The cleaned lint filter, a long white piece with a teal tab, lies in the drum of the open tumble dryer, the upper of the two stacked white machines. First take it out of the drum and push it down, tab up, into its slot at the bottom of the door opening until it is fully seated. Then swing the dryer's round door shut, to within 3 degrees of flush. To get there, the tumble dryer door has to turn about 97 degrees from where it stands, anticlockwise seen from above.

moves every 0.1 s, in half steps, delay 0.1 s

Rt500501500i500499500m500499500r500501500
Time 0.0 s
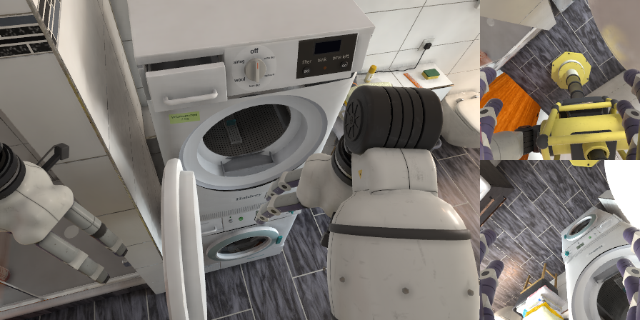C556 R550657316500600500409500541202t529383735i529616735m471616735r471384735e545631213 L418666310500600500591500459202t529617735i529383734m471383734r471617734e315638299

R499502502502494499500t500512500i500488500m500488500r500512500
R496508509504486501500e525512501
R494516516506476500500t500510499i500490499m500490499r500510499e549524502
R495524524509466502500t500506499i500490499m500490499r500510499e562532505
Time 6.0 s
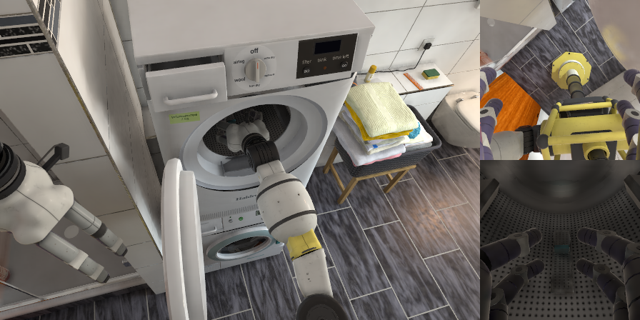C556 R507743463475548584596501528056t529459734i529540735m471541734r471459734e561712279 L418666311500600500591500459202t529617735i529383734m471383734r471617734e315638299

hold
hold
hold
R497510511
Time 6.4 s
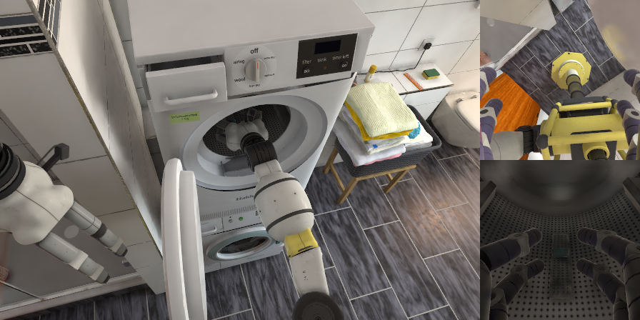C556 R507743465476547585596501527056t529459734i529540735m471541734r471459734e559713280 L418666310500600500591500459202t529617735i529383734m471383734r471617734e315639299

R495522524
R488534539
R486536546
R484538546
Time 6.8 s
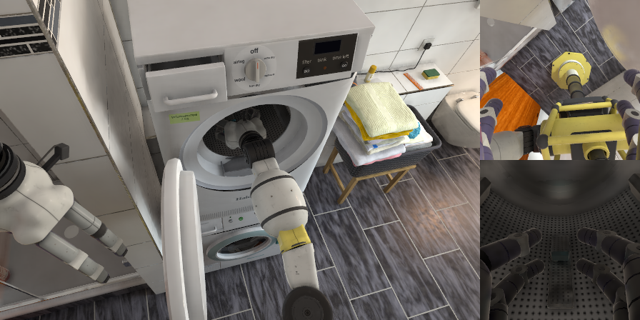C556 R505748471475548584596501528056t529459734i529540735m471541734r471459734e554717284 L418666310500600500591500459202t529617735i529383734m471383734r471617734e315639299

R488532543t500504500i500495500m500495500r500505500
R493524533
R496516522t500504501i500494500m500495500r500505500
R499506511t500504501i500495500m500495500r500505500
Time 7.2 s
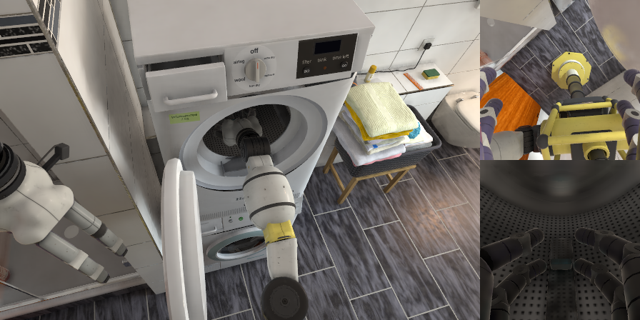C556 R502755479475548584596501528048t529463734i529536735m471536734r471464734e541725291 L418666310500600500591500459202t529617735i529383734m471383734r471617734e315639299

Rt500505500i500495500m500495500r500505500
Rt500506500i500495500m500495500r500505500
Rt500506500i500495500m500495500r500505500
Rt500505500i500495500m500501500r500499500
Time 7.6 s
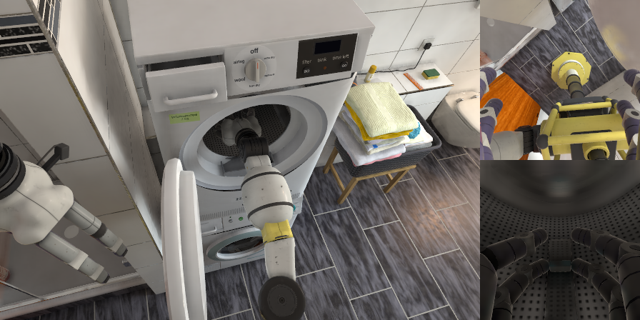C556 R502755480476547585596501527035t529469735i529530735m471532735r471468735e540726292 L418666310500600500591500459202t529617735i529383734m471383734r471617734e315639299

Rt500506500i500495500m500501500r500499500
Rt500506500i500495500
Rt500505500i500495500
Rt500506500i500495500
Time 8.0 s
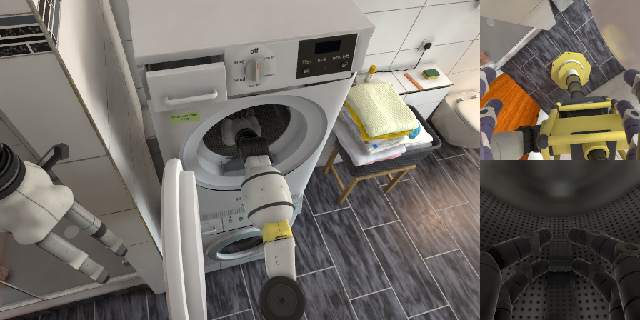C556 R502755480476547585596500527021t529477735i529524735m471533735r471468735e540725292 L418666310500600500591500459202t529617735i529383734m471383734r471617734e315639299

Rt500505500i500494500
Rt500505500i500494500
Rt500506500i500494500
Rt500505500i500494500
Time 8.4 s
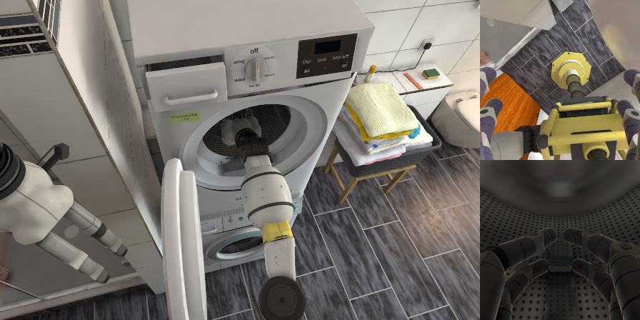C556 R502755480476547585596501527008t529484735i529517735m471533735r471468735e540726292 L418666310500600500591500459202t529617735i529383734m471383734r471617734e315639299

Rt500506500i500494500
Rt500501500i500498500m500499500r500501500
Rt500504498i500494497m500492498r500508498
Rt500510495i500485493m500483495r500517495
Rt500516492i500477488m500474491r500526491
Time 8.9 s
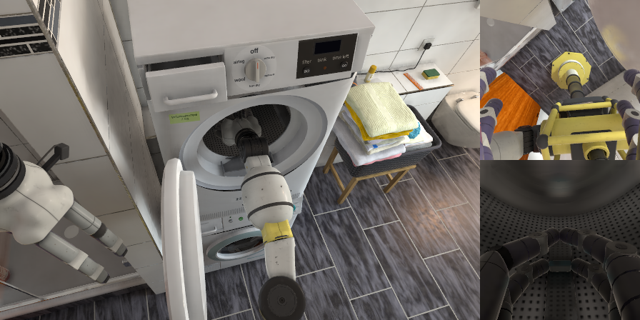C556 R502755480476547585596501527000t529490734i529511734m471530735r471470735e540726292 L418666310500600500591500459202t529617735i529383734m471383734r471617734e315639299

Rt500516492i500476488m500473490r500527490
hold
Rm500474490r500526490
hold
R501488498
R502472493
R505452480
R509438466
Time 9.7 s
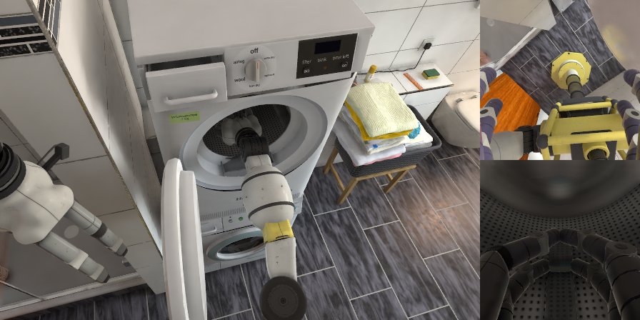C556 R503753479476547585596500527000t529491733i529510733m471530734r471470734e541724291 L418666310500600500591500459202t529617735i529383734m471383734r471617734e315639299

R513430452
R517428443e562438457
R521432436498496499500e565442452
R521438431498492499500
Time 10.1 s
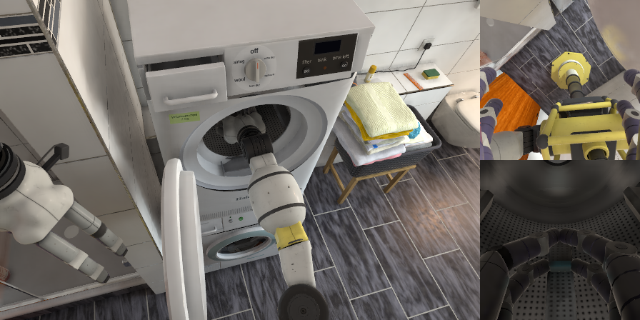C556 R505738470477546586597500525000t529491733i529510733m471530734r471470734e553712283 L418666310500600500591500459202t529617735i529383734m471383734r471617734e315639299

R526456424496482501500
R530476416496470501500
R535486413499462502500
R533488413499458502500
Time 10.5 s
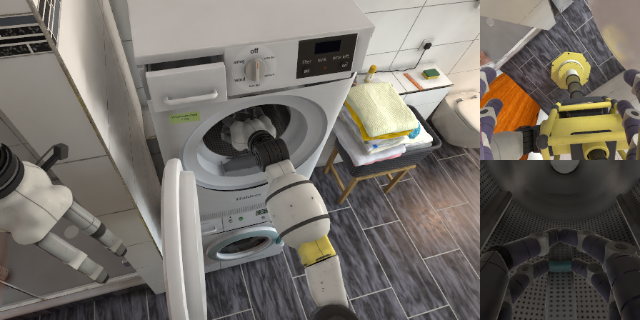C556 R510729453469547583594499535000t529491733i529510733m471530734r471470734e570708272 L417666310500600500591500459202t529617735i529383734m471383734r471617734e314639300

R529494423497456503500
R523500437497454503500
R524506445497452503500
R523506450499452502500
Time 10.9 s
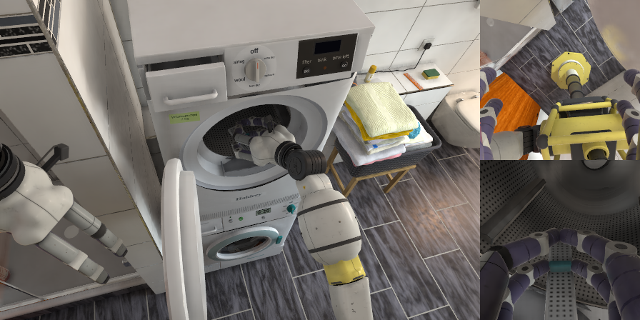C556 R515727435447547570579498561000t529491733i529510733m471530734r471470734e582720265 L418666310500600500591500459202t529617735i529383734m471383734r471617734e315639299

R521506450499456502500
R516508456499460502500
R510518470498470501500
R504528484496482501500
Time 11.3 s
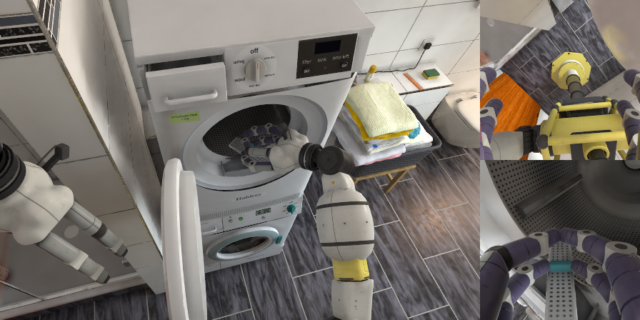C556 R520728423427546550556499583000t529491733i529510733m471530734r471470734e579726269 L418666310500600500591500459202t529617735i529383734m471383734r471617734e315638299

R498528492496490501500
R499524496498494499500
R499514498
hold
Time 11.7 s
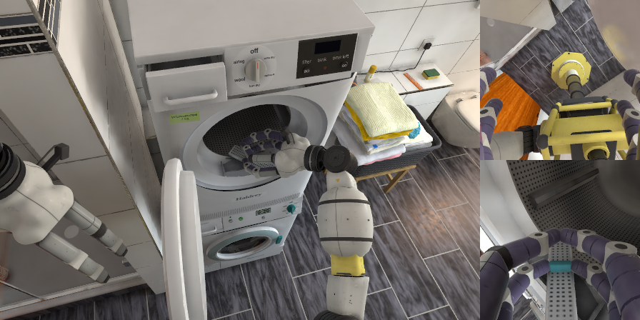C556 R520733420422547543548500588000t529491733i529510733m471530734r471470734e576728272 L418666310500600500591500459202t529617735i529383734m471383734r471617734e315639299

R500504500
hold
hold
hold
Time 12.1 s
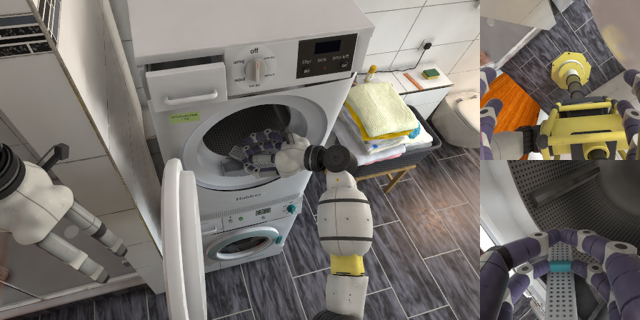C556 R520733420423547542548500588000t529491733i529510733m471530734r471471734e576728272 L418666310500600500591500459202t529617735i529383734m471383734r471617734e315639299

Rt500512494i500480490m500476491r500523491
Rt500497498i500498496m500489496r500511496
Rt500484500i500520500m500504499r500496499
Rt500475501i500529502m500510500r500490500
Rt500475502i500527503m500511501r500489501
Ri500514501
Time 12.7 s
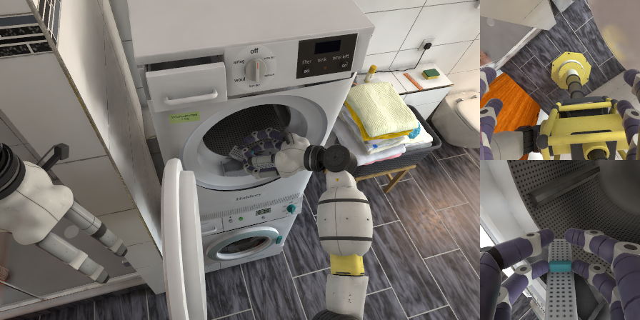C556 R520734420423547542548500588027t529474733i529527733m471534734r471466734e576728272 L418666310500600500591500459202t529617735i529383734m471383734r471617734e315639299

Rm500502500r500497500
hold
R500496500500504500500r500501500
R498490501499510498500
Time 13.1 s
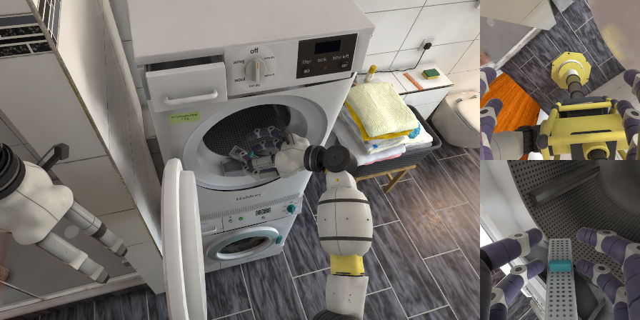C556 R520734420423547542548500588055t529460734i529540734m471541734r471459734e576728272 L418666310500600500591500459202t529617735i529383734m471383734r471617734e315639299

R500486500496518495500
R498484499494530493500e551472447
R498488499493540492500
R497492497491546492500
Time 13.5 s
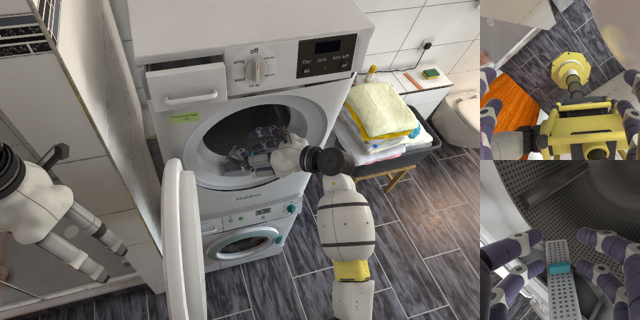C556 R520732421431551551560501580055t529460734i529540734m471540734r471460734e583725266 L418666310500600500591500459202t529617735i529383734m471383734r471617734e315639299

R497496497491548492500
R496498499490550493500
R496498499489548491500
R494498502489548491500
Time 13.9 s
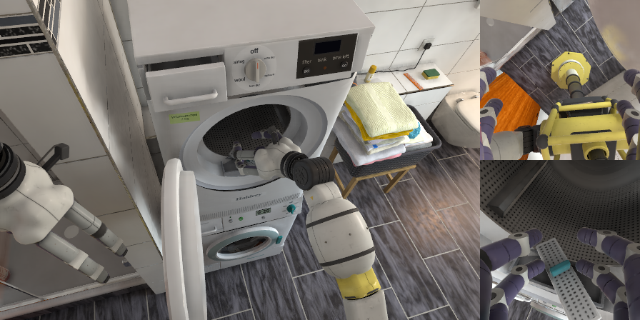C556 R520732422456559568585502553055t529460734i529541734m471540734r471460734e589712255 L418666310500600500591500459202t529617735i529383734m471383734r471617734e315639300

R494498502489550491500
R499498502488550493500e446412509
R499498502486550496500
R499500504487550498500
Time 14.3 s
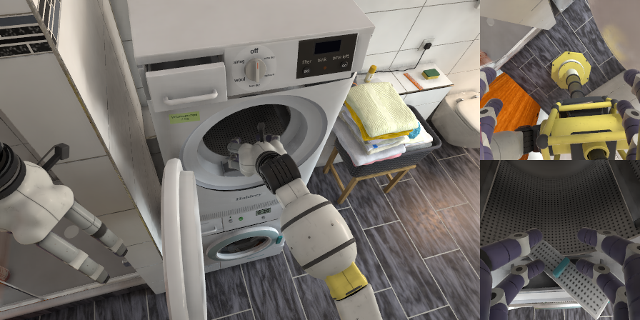C556 R521732423485566573598502518055t529460734i529541734m471540734r471460734e582694255 L418666310500600500591500459202t529617735i529383734m471383734r471617734e315638300

R499502504487552498500
R501504504489552497500
R501504502491548496500
R502504501493544496500e415466535
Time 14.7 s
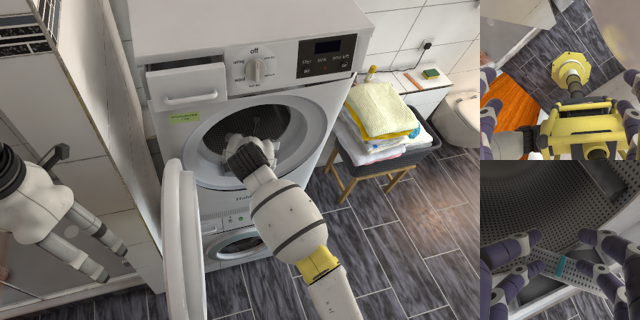C556 R522733423511573567598502481055t529460734i529541734m471540734r471460734e566683262 L418666310500600500591500459202t529617735i529383734m471383734r471617734e315638300

R501504502495538497500
R498502501497526497500
R502500499497516497500
R502500499499508498500
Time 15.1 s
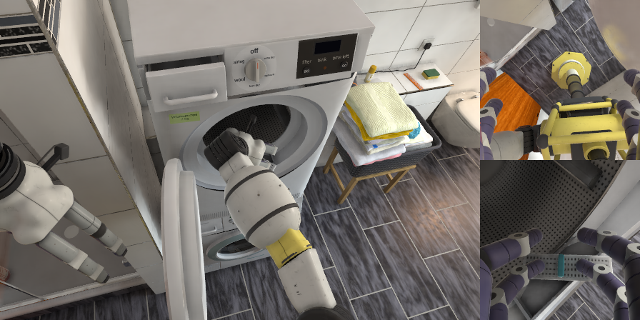C556 R523734423529575559589501455055t529460734i529541734m471540734r471460734e552678268 L417666310500600500591500459202t529617735i529383734m471383734r471617734e315639299

hold
hold
hold
Rt500504500i500495500m500496500r500505500
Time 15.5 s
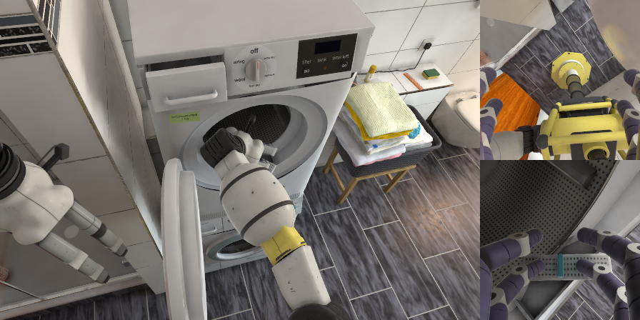C556 R523734423531575558588500452055t529460734i529541734m471540734r471460734e550678269 L418666310500600500591500459202t529617735i529383734m471383734r471617734e315639299

hold
Rt500504500i500495500m500496500r500505500
Rt500504500i500495500m500496500r500505500
Rt500504500i500496500m500496500r500505500
